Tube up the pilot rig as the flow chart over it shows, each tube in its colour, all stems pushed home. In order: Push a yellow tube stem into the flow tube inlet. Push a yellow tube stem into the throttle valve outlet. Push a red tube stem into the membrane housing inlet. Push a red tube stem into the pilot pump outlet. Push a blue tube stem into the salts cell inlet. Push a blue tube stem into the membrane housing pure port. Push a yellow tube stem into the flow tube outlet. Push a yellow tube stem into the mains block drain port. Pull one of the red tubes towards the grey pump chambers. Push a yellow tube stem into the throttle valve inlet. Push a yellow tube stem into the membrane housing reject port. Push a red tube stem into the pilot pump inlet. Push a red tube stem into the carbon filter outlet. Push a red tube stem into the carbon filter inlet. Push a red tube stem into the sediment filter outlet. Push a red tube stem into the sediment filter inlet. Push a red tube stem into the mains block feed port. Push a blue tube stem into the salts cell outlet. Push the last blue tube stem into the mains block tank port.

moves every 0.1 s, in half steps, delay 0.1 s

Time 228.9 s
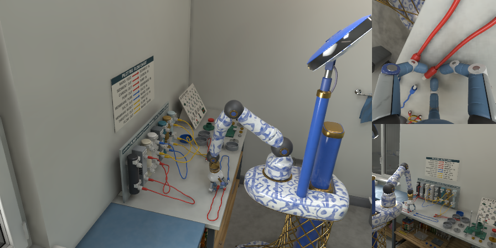C526 R556792636516597515402514514028t500478632i518511632m481511632e567654613

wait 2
Ri501500501
R501502502t500503500i498498500m502498500
R501506502t500505500i496498500m504497500
R502510501t500505500
R502512499t500504500i497498501m504498500
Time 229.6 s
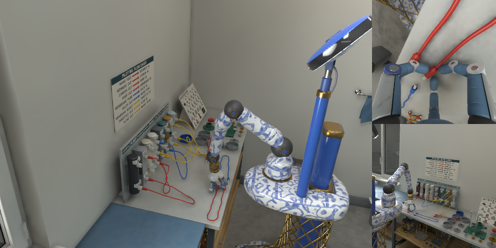C526 R556793636516597515402514514022t500481632i516509631m483510632e567654613

R502514499t500499500i497499501m504498500
R502514501i502501501m501500500
Rt500509494i489494493m513492490
R503510503t500519488i480488483m522487479
R503508503t500523482i474485474m527484470
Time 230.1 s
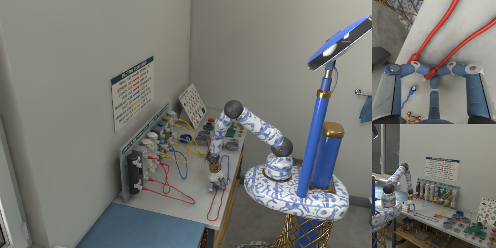C526 R556793636516598514402514514014t500483631i512507629m490508631e566654614

R503506503t500523483i476485476m522483474
R503500503t500522485m518482477
R502484501
R502460501t500522485i476484476
R500426500t500521486i476485478m516482478
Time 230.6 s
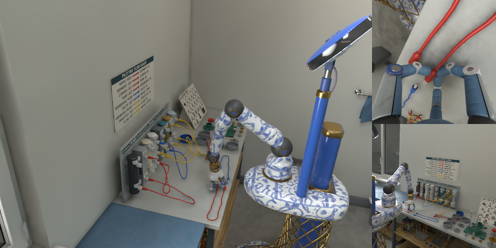C526 R556791636516598515402514514009t500486630i510507629m498510629e567653614

R488404495500494500500t500518489i479487483m513484483
R463400482497478505500t500519488i478486481m514483481
R436406469495464510500t500522484i476484476m517481476
R419418462496454514500t500524481i474483472m519480472
R409426456498448515500
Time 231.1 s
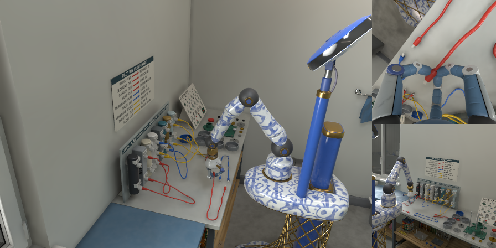C526 R547767631508599515401509495008t500486631i510508630m498510630e583637612

R404430454500446515500
R404434454502446514500t500524482
R404434454503446516500
R406434453505446517500
R406434453510446518500
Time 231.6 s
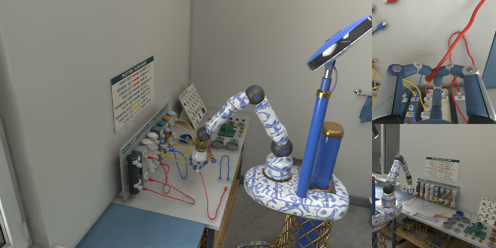C526 R521748619487598515415497447008t500486631i510508630m498510630e590633611

R404434454512446517500
R404434454513448517500
R404436454515448516500
R404440452518448518500
R400452453520448519500
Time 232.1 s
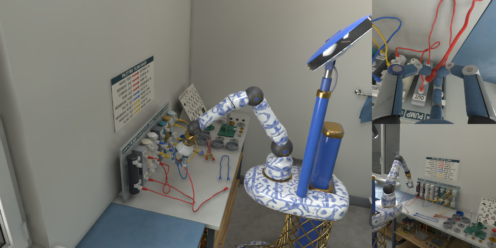C526 R494730606465592515452496413008t500487631i510508630m498510630e588634608

R396484454522448518500
R392518462524454516500
R399550483516472512500
R414564505506488506500
R438556515501496504500
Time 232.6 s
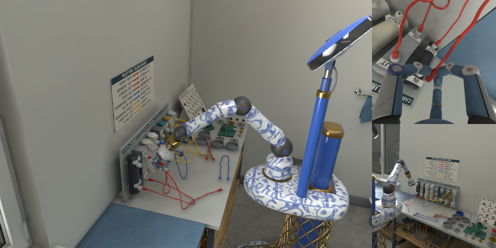C526 R467732597449585515487509401008t500487631i510508630m498510630e574646605

R460540512
R483520507
Rt500522483i475483474m518480475
Rt500519487i478485480m515482481
R500500500t500518488i480486482m513483483
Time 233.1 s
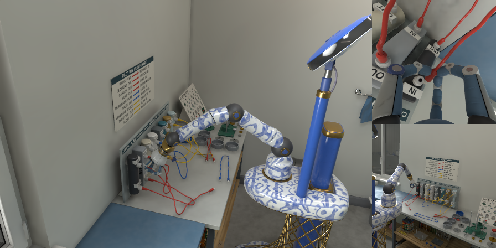C526 R459739599448584515487509401008t500486631i510508631m498510630e566655605

R498502501m513483482
R492502502496506499500
R489502503491512497500
R487504506490514495500
R485504507490512495500
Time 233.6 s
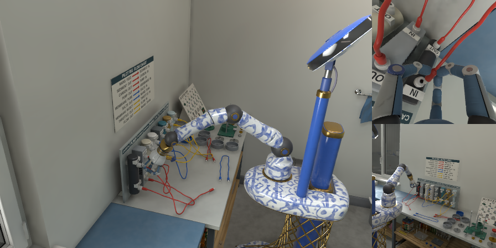C526 R458740599450585514482505402009t500486632i510508631m498510630e564657606

R487502504
R487500504
R487498504
R487500504
R490494503t500520486i478485480m515483480
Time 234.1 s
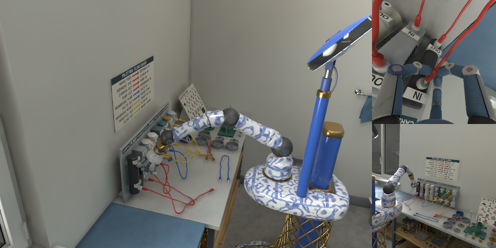C526 R454740600452587513478502402009t500486632i510508631m498510630e561662607

R492484502500502500500t500522484i476484476m517481477
R490476501497506503500t500524481i474483472m518480473
R484472503495510504500t500525480i472483470m519480471
R474474504493510504500i472483470
R464484505495510504500
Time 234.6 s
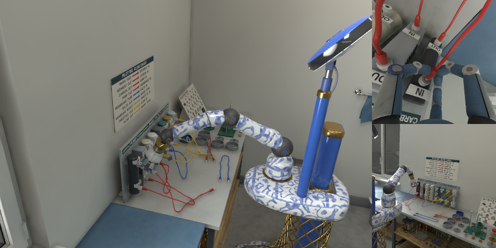C526 R454737600452587513473500404009t500486632i511507631m500509630e561663607

R464496505
R468498504499502502500
R468498505
hold
R472500504
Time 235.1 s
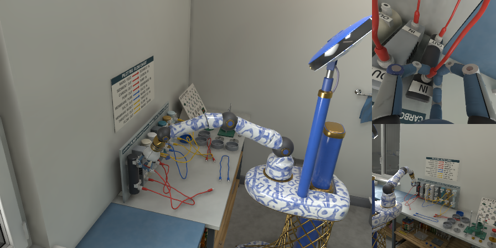C526 R451736601453587513468497405009t500485632i513506630m502508629e558668607

hold
R476500503t500526480i471485473m517484473
R491500499t500519486i478489483m510489483
R506498494t500504496i494498497m495499497
R510494493t500494500i506504502m483506502
R514486492t500493500i509505502m483506503
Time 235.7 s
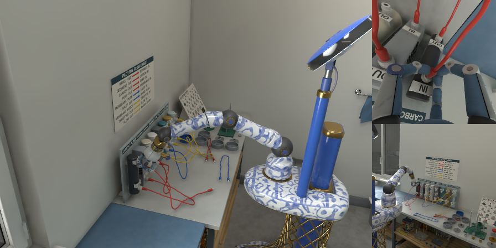C526 R452736601452587513468497405009t500484633i511506630m500509630e560664607

R524480491t500494500i510506503m485505504
R536474489i505503501m491499502
R552464486t500499500
R571458485499502498500t500501500i499499500m498497500
R592464493493516496500
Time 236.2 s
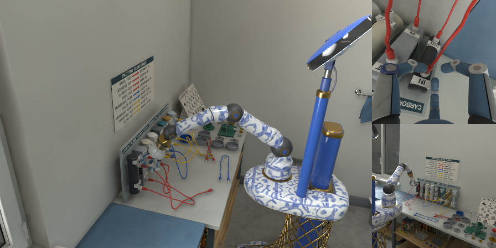C526 R459730598451586513469497405030t500477633i520512633m481512633e567654606

R604480506484532495500
R608506524472552492500
R603528538467566489500
R600542547467574487500
R601546549469578487500
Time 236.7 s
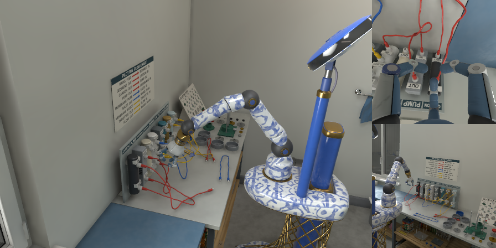C526 R486728601460591512438483423028t500478633i519511633m481511633e584637607

R601548551473580485500
R597548550474580485500
R597548550477582486500
R599548551481582487500
R601548549485582486500
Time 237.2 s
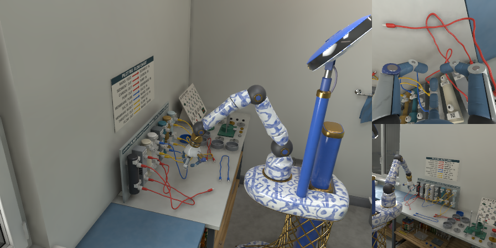C526 R513741614479597510403480490028t500478633i519511633m481511633e592632609

R596546548489580485500
R592544547492578486500
R582540542494570487500
R562530531497552489500
R542520521500534492500
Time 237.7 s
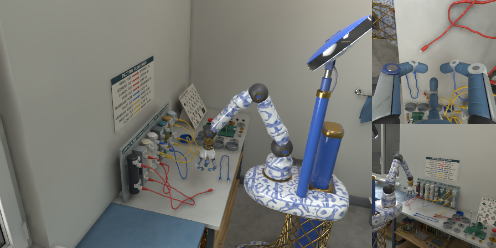C526 R538753627497600508420493559028t500478633i519511633m481511633e594630611

R519508509501518496500
hold
R500500500
hold
R500504500t500497500i503502500m497502500
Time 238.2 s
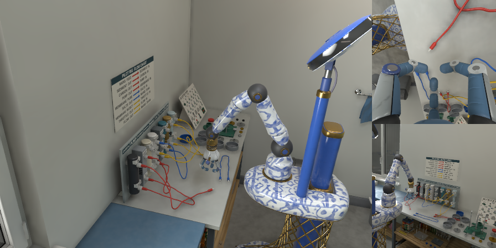C526 R544756630502600508430496572028t500478633i519511633m481511633e593631611

R499518498503498497500t500496500i504503500
R501538498504498493500t500496500m497502500
R501568496507500489500i502501500
R500590494509500489500
R500598494507500489500
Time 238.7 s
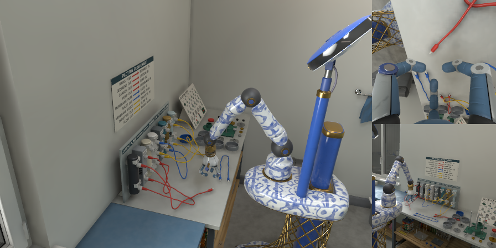C526 R544767629508599512430497571036t500474633i522513633m477513633e585636609

R501592496505500494500
R502572499
R502546499
R502522499
hold
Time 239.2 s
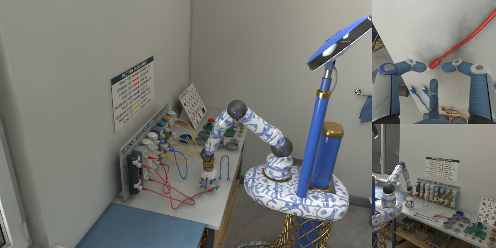C526 R545786629512598515430498571037t500474633i523513633m477513633e569651606

hold
hold
hold
R495514504502504499500t500505500i497498500m503499500
R492528507501506498500t500506500i496497500m504498500
R494532506499504498500i496498500m504498500
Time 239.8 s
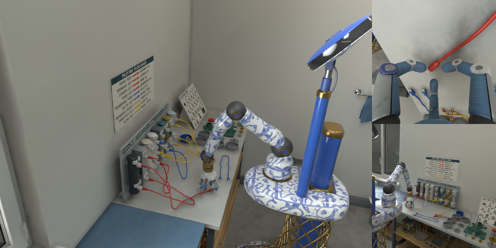C526 R544789629513598516431497572033t500476633i521512633m478513633e568652605

R497526503t500504500i495498500m504497500
R500518500i495498500m504497500
R500514500t500503500i496498500m504497500
R502512501t500503500i497498501m504498500
Rt500498500i503501502m505498500
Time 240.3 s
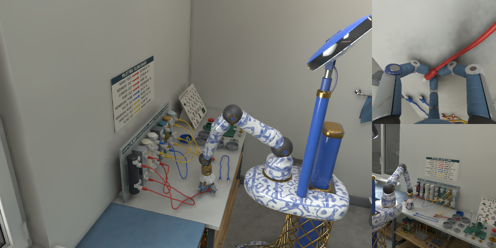C526 R543793629513598515432498573019t500482632i513509630m484509633e564657606

Rt500503498i498497499m506497496
Rt500512492i486491490m518490485
R504504501t500521486i477486480m525485474
Rt500522483i476485476m524484473
Rt500523484i479485479m520484478
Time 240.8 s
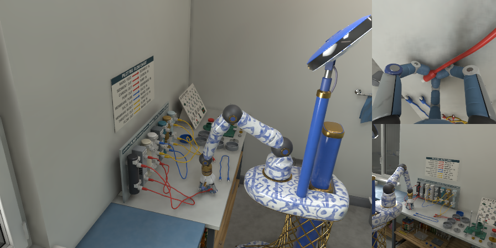C526 R543794630513598515432498573008t500484630i508507627m494507627e564657607

R501500502
Rt500523483i478485479
R501498502t500524482m521484476
R502482499i477484477
R502458499t500523482i478485478m521484477
R500428500500498500500t500520485i481486483m518485482
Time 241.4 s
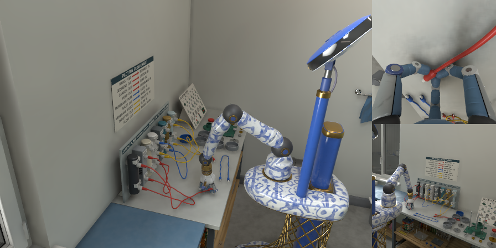C526 R543792630513598515432498573008t500484632i507507628m495507629e565656606

R494404502501490502500t500519487i483487485m516487484
R476394503497460505500t500520485i482486483m517486482
R457398505495428510500t500523483i479485479m520484478
R444410507497406511500t500525480i477484476m522483475
R442422507502400512500t500526479i476483474m523483473
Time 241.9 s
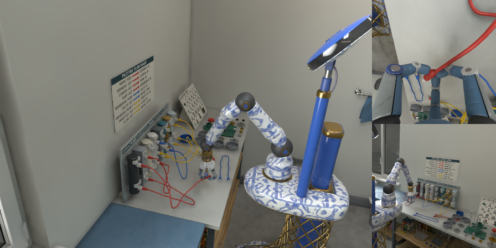C526 R538768630504599516414496551008t500484633i507507629m495507629e581639609

R439428506508398512500
R439430506513398515500
R441430505517400514500
R441432505523402514500
R439432506529402514500
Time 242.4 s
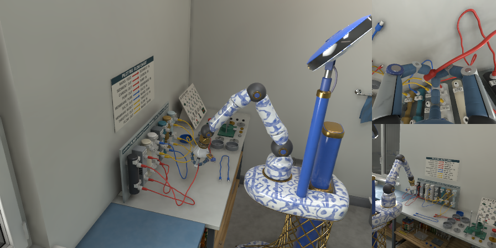C526 R522748631477596516410485460007t500484633i507507629m495507630e594631616

R437434507534404515500
R428452509540406513500
R417482515541416512500
R415532517530442510500
R420576520517470507500
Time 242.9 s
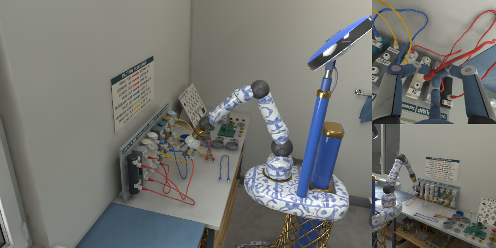C526 R502734634452587515474503403007t500484633i507507629m495507630e596630621

R425600521506488505500
R432606518
R441602518
R445596517
R450584515
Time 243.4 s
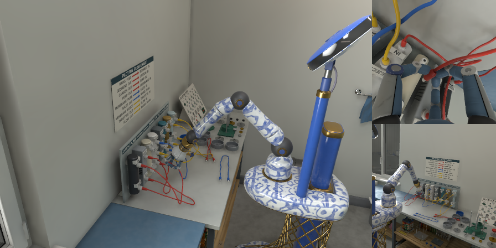C526 R482758638448584514489509401007t500484633i507507629m495507630e573648624

R458576513
R467560510
R475546508
R487526506t500525480i477484475m522483474
R497510503t500522484i480485481m519485480
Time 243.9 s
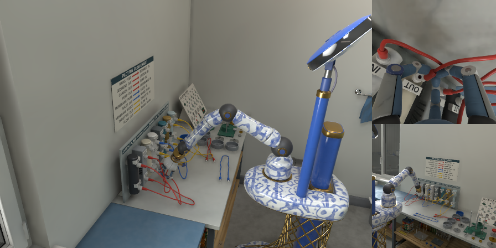C526 R472776641448584514488509401007t500484633i507507629m495507630e561665626

Rt500520486i482487484m517486483
hold
R498502501
R491500505498506501500
R485498507494510502500
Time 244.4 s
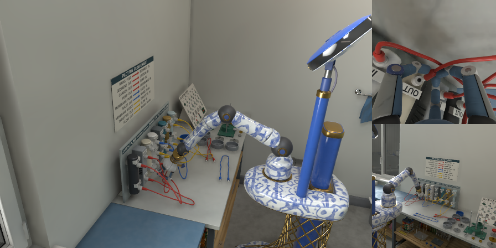C526 R471777642448584514488509401008t500484634i507507630m495508630e560666626

R483500507
R485500507
R485500505
R487498504
R490496503t500523482i480485479m519484478
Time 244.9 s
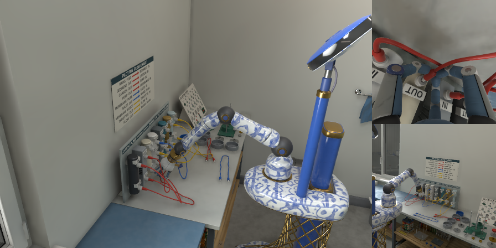C526 R467777643448584514483507402008t500484634i507507630m495508630e559669628

R492490502500502500500t500525480i477484476m521483475
R490486503496506499500t500527477i475483472m523482471
R486482502493508498500
R476484503493510496500
R468486504493510498500
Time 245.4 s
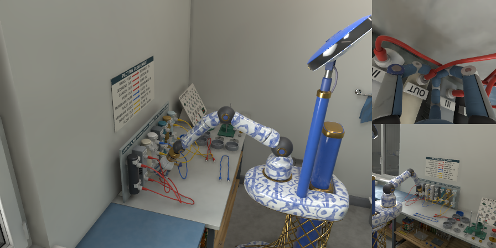C526 R466775643450585514479504402008t500485634i508507630m496508630e560669630

R464492507494506500500
R461494508
R462494507
hold
hold
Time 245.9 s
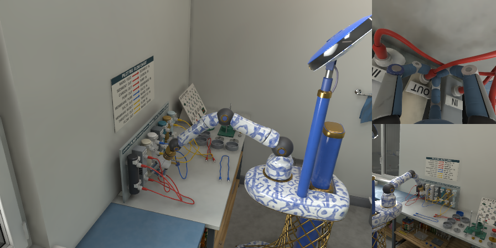C526 R463774644453587513474501403007t500484634i509507629m497507629e559673633

hold
R489498497i474483474m522484473
R502496493t500520484i480487483m515488483
R506492492t500506494i496496497m499497496
R508484493t500495499i509503503m487504502
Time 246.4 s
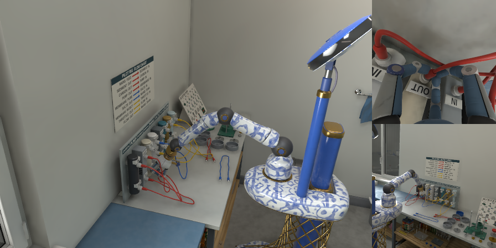C526 R464774644452587513474501403007t500484634i508507630m496507630e559672633

R514470492t500494499i512505503m484506503
R522456491t500496498i514506503m484505503
R529452491i510505502m492502502
R529446491t500500499i504502501m498500500
R534434490i499500500m501499500
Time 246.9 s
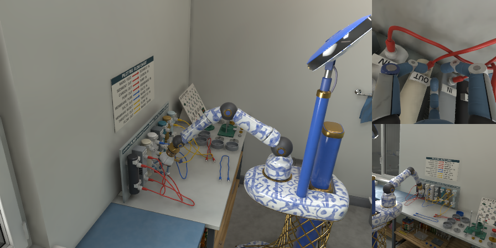C526 R468766642452587513475500403031t500477633i521512633m480512633e564663631

R543424489i497499500
R552408486
R560394484499502498500
R565388488495508497500
R568396498487520498500
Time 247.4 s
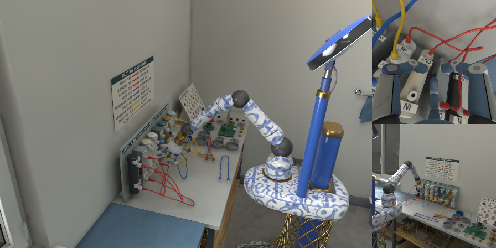C526 R481744639451586513474500403029t500478632i520511633m481511633e578644629

R570420525472548498500
R571450547460574498500
R565480562451590498500
R560504567451596496500
R559518572453598496500
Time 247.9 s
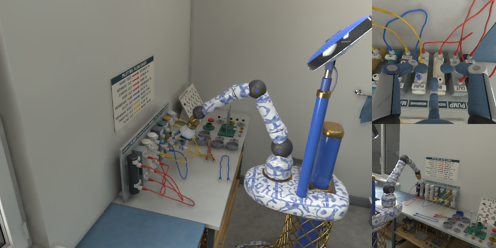C526 R499726647458590511431477431029t500478632i520511633m481511633e597631629

R559526572456598494500
R559528572460600493500
R559530570464600492500
R559532570466602492500
R559532570468602491500
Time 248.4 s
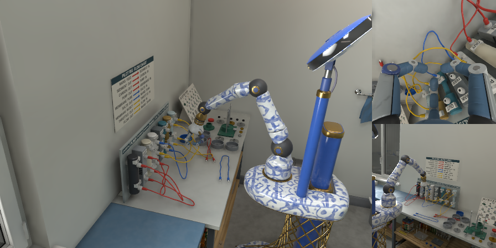C526 R515733666471596507408471525029t500478632i519511633m481511633e598632634

R559532570472604490500
R559530570474606489500
R559530570478604488500
R559532570481604487500
R559532570483606484500
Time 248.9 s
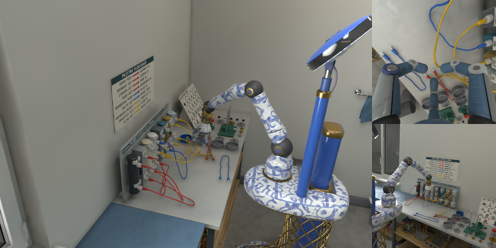C526 R532741685484599502469494595029t500478632i519511633m481511633e594636639

R558530568485604486500
R559530570489606485500
R559530570492606481500
R556530567494602481500
R552530561497594482500
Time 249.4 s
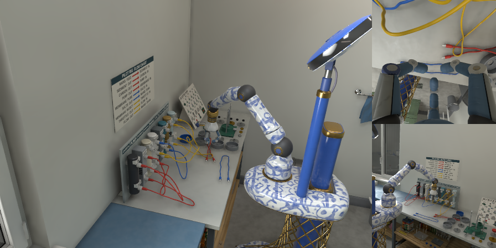C526 R548750704498600497563504578029t500478632i519511633m481511633e586645647

R540522548500572487500
R526514532503550491500
R515506516502526493500
hold
hold
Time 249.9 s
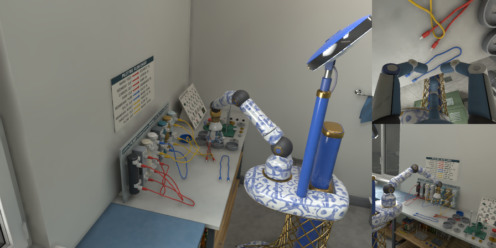C526 R557755715506600494596496529029t500478632i519511633m481511633e581654653

hold
R500510500494500500500
R500522500485500500500
R499526502483500499500
R499524502485500498500
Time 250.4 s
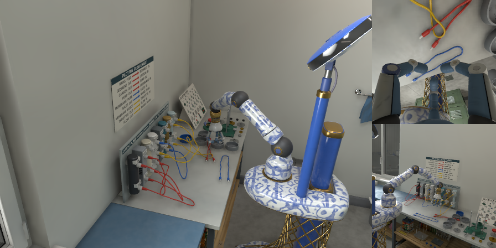C526 R558757715507599489596497529029t500478632i519511633m481511633e581657655

R500514500491500499500
hold
R500500500
hold
hold
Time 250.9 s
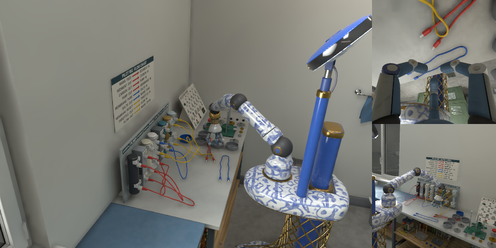C526 R558761715508598482596497529029t500478632i519511633m481511633e580662660

B500495500
B500487500
B500478500
B501470500
B501463500
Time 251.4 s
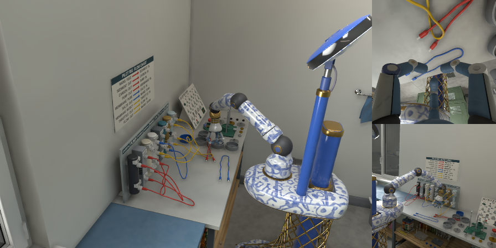C526 R559761720508598483596497529029t500478632i519511633m481511633e581662664

B501457501
B500452501
B501448500
B501446500
B501446500
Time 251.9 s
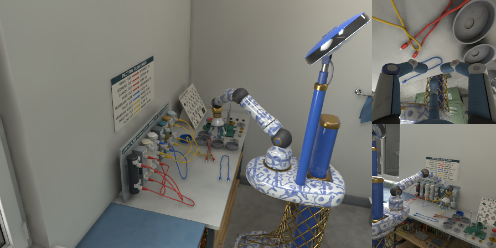C526 R564761743508598483596498530029t500478632i519511633m481511633e587662687

B500447501
B501450501
B501455500
B501460500
B500467500
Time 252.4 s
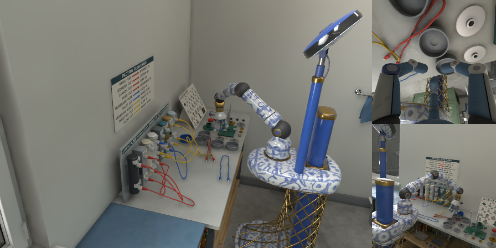C526 R571761770508598482595498530029t500478632i519511633m481511633e594662714

B500475500
B500484500
B500492500
hold
hold
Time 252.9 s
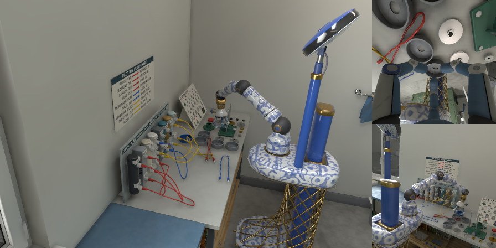C526 R574761781508598482595498530029t500478632i519511633m481511633e597662726

hold
hold
R502502480
R502504458
R502504437
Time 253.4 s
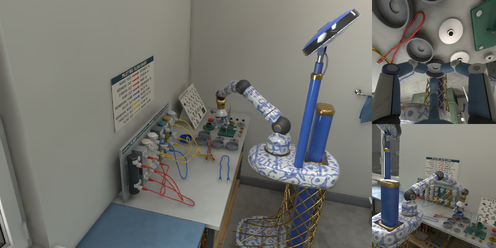C526 R574761779508598482595498530029t500478632i519511633m481511633e597661725

R504506424
R506508417
R506508417
R503506415
R504506417
